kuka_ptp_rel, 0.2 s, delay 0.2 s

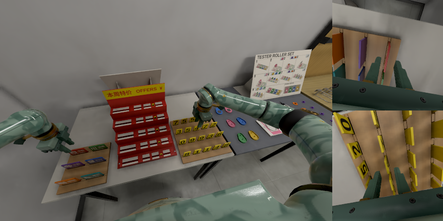R joints 56 50 -66 101 -148 107 102, 445 -275 80, 0 0 -100, -100 0 0, 30. L joints 59 63 -70 95 102 -96 -33, 444 387 82, 1 0 -100, 100 -4 1, 30. Torso joints 418. Base. Camera 118 -17 592, 66 -15 -74, -22 -98 0

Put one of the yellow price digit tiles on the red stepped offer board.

R: PTP_REL {A1 0.01, A2 -0.03, A3 -0.01, A4 -0.07, A5 0.01, A6 -0.01, A7 -0.03}
L: PTP_REL {A1 0.01, A2 -0.04, A3 0.00, A4 -0.06, A5 0.01, A6 -0.02, A7 -0.01}
